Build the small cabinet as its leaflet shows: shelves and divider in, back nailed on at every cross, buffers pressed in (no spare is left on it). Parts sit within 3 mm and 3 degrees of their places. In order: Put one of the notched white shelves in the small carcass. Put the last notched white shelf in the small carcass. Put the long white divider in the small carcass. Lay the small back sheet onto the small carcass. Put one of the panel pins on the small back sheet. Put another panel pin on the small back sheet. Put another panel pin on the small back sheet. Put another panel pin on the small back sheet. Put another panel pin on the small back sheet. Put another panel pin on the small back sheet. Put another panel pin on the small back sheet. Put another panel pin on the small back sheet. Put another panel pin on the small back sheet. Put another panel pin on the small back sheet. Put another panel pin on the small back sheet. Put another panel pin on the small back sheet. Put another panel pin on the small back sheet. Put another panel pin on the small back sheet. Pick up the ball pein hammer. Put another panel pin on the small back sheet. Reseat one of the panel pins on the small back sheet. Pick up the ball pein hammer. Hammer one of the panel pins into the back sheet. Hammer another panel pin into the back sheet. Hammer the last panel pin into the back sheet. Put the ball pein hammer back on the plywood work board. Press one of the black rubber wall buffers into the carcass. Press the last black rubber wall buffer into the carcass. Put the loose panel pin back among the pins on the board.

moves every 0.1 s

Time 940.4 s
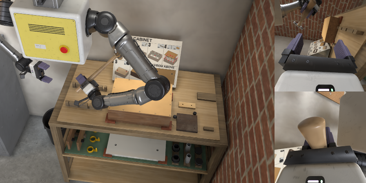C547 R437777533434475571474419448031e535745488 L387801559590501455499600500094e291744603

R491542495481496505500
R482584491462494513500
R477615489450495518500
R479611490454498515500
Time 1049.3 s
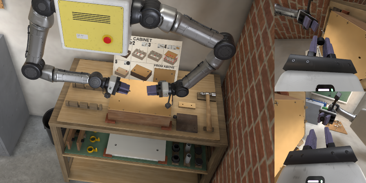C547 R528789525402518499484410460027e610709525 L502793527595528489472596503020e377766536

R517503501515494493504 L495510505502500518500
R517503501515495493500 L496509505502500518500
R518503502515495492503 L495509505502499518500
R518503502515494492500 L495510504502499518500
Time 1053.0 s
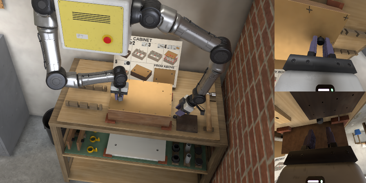C547 R576836529451587506488500401034e608715525 L489819536499600500401499511020e409767520

L500503500
hold
hold
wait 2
L500501500
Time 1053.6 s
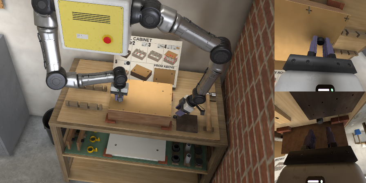C547 R576836529451587506488500401034e608716525 L489820536499600500401499511020e409767520

L500502500
L500502501
L500502501
L500503500
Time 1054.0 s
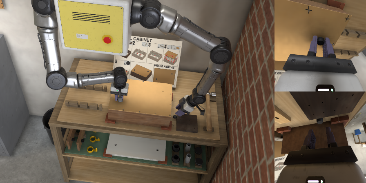C547 R576836529451587506488500401034e608716525 L489821536499600500401499511020e409767521

hold
L501502500
L501502500
L500503500
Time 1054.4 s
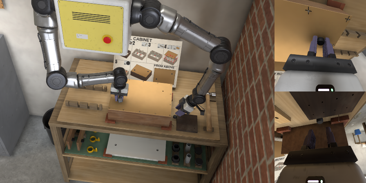C547 R576836529451587506488500401034e608715525 L489821536499600499401499511020e410767521

L500500500
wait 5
L500501500
L500504500
L500507500
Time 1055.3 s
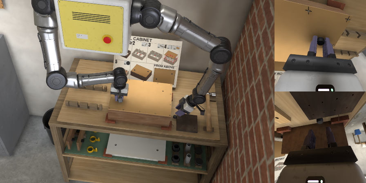C547 R576836529451587506488500401034e608715525 L489821536499600499401499511020e410767521

L500508500
L500509500
hold
hold
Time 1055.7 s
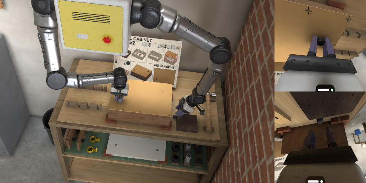C547 R576837529451587506488500401034e608716525 L489822536499600499401499511020e410767521

L500508500
L500509500
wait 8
L499508500
hold
hold
hold
L499507500
L499505500
L499504500
L499503500
L500503500
L500503499
L498503499
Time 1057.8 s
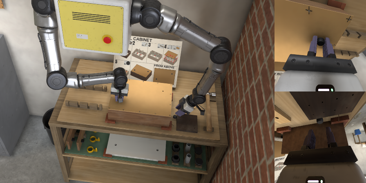C547 R576836529451587506488500401034e608715525 L489822536499600500401499511020e410767520

hold
hold
L498503500
L498503501
hold
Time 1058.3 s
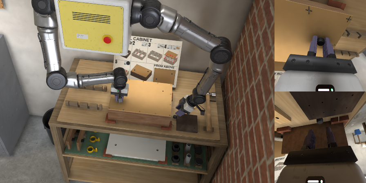C547 R576836529451587506488500401034e608715525 L489822536500600499401500511020e410767520

L498504501
L499504502
L500503502
hold
L501503502
L501503501
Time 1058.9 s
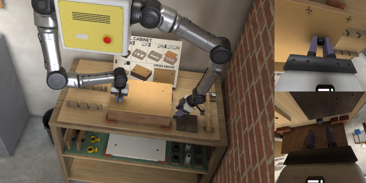C547 R576836529451587506488500401034e608715525 L489822536499600499401499511020e410767521

L502503500
hold
L502503499
L502503498
L501503498
L501502497
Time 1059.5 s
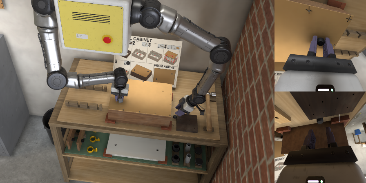C547 R576837529451587506488500401034e608715525 L489822536498600500401499511020e410767520

L500502496
L499503496
hold
L498503497
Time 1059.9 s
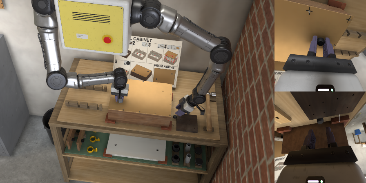C547 R576836529451587506488500401034e608715525 L489822536499600500401499511020e410767520

L496503498
hold
hold
L496503500
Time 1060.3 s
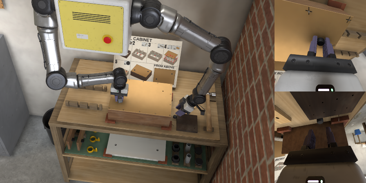C547 R576836529451587506488500401034e608715525 L489822536500600500401500511020e409767520

L495504501
L496504502
L497504503
L497504504
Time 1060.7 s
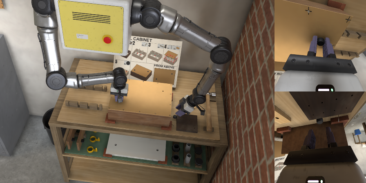C547 R576836529451587506488500401034e608715525 L489822536500600499401500511020e409767520

L497504505
L498503506
L500503506
L501504505
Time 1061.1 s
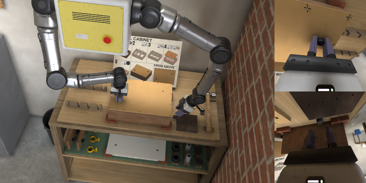C547 R576837529451587506488500401034e608716525 L488822537499600499401499511020e410767521

L500502502
L499503501
hold
hold
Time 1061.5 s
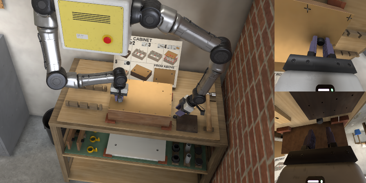C547 R576836529451587506488500401034e608715525 L488823537499600499401499511020e409767521

L499503501
L499503501
L499503501
L499504501
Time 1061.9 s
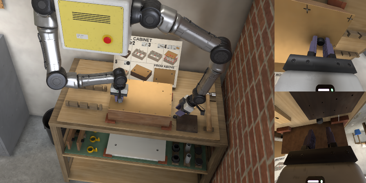C547 R576836529451587506488500401034e608715525 L488823537499600499401499511020e409767521

L500505501500500500500
L500505501
L499505501
L499506501
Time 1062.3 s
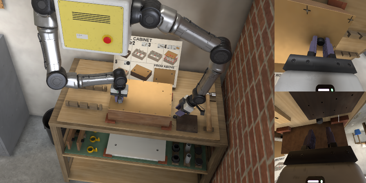C547 R576836529451587506488500401034e608715525 L488824536499600500401499511020e410767521

hold
L499507501
L499507500
hold
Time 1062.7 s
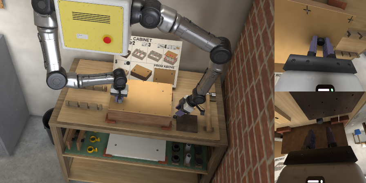C547 R576837529451587506488500401034e608716525 L488824536499600500401500511020e410767521

L499506500
L500500500500500500500
hold
hold
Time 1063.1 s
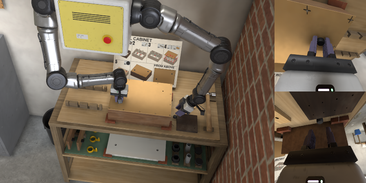C547 R576836529451587506488500401034e608716525 L488824536500600500401500511020e410767520

hold
hold
hold
L500499500
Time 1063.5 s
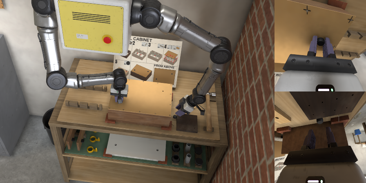C547 R576836529451587506488500401034e608715525 L488824536500600500401500511020e410767520

hold
L500498500
hold
hold
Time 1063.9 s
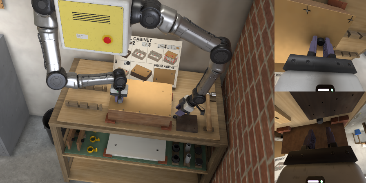C547 R576836529451587506488500401034e608715525 L488824536500600500401500511020e409767520

hold
hold
hold
hold
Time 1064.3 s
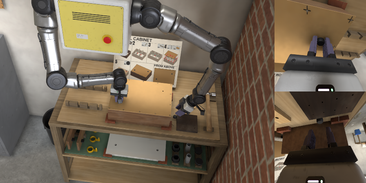C547 R576836529451587506488500401034e608715525 L488824536500600500401500511020e409767520

hold
L500496500
hold
hold
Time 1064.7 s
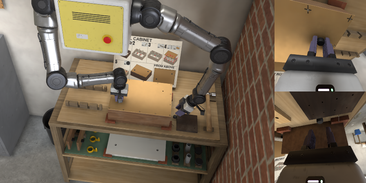C547 R576836529451587506488500401034e608715525 L489823536500600500401500511020e410767520

hold
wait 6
L500498500
L500495500
L500494500
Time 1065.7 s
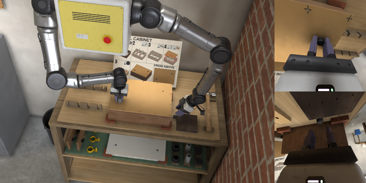C547 R576836529451587506488500401034e608716525 L489822536500600500401500511020e410767520

L500494500
hold
hold
L500502500
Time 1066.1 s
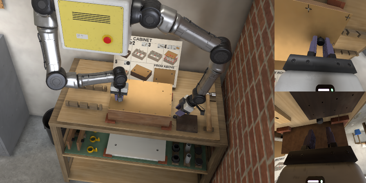C547 R576836529451587506488500401034e608716525 L488821537499600500401500511020e409767520

L500504500
hold
L500502500
hold
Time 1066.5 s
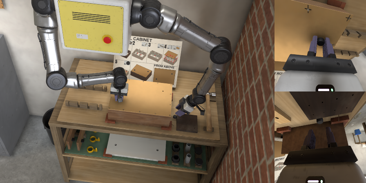C547 R576836529451587506488500401034e608715525 L488822536499600500401499511020e409767520

hold
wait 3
L500502500
hold
hold
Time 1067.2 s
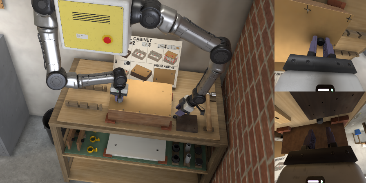C547 R576836529451587506488500401034e608716525 L488822536499600500401499511020e410767520

hold
hold
L500502500
L500503500
L500504500
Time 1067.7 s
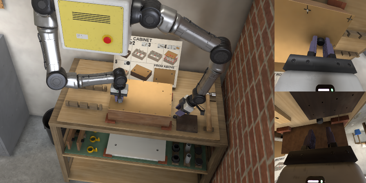C547 R576836529451587506488500401034e608716525 L488823536499600500401499511020e410767520

L500503500
L500503500
L500503500
L500504500
L500504500
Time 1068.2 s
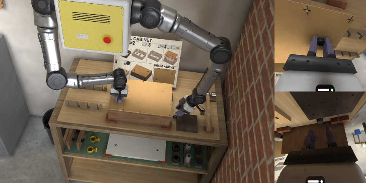C547 R576836529451587506488500401034e608715525 L488824536500600500401500511020e410767520

hold
L500505500
L499506500
hold
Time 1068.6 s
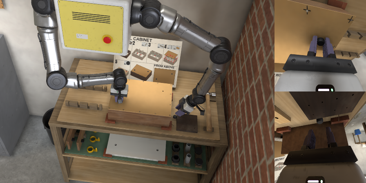C547 R576837529451587506488500401034e608716525 L488824536500600500401500511020e410767520

L499507500
hold
L500500500
hold
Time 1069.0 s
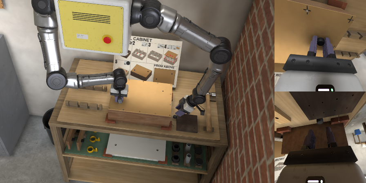C547 R576837529451587506488500401034e608716525 L488824536500600500401500511020e410767520

hold
hold
hold
hold
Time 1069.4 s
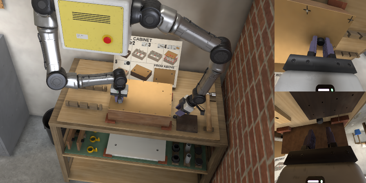C547 R576836529451587506488500401034e608715525 L488824536500600500401500511020e410767520

hold
hold
L500499500
hold
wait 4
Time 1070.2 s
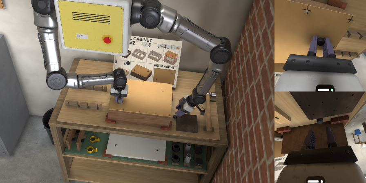C547 R576836529451587506488500401034e608715525 L488824536500600500401500511020e410767520

hold
hold
L500498500
hold
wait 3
